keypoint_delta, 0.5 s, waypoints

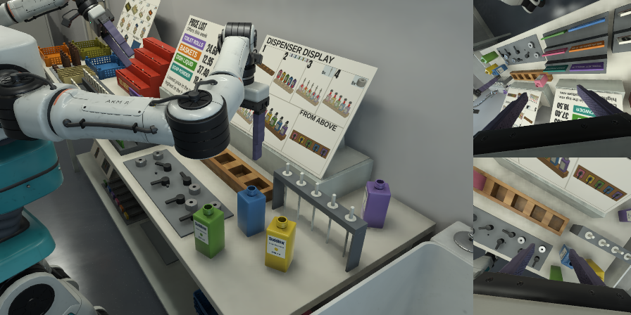R 6 447 798, 0 100 0, 80 0 -60, 89. L -356 355 1237, 59 77 -22, -32 48 81, 128. Base. Camera 1445, 0 51 86, 100 0 0

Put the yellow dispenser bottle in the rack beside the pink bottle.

R579509314490501482509501512 L500500500499500500500500500 B500500500
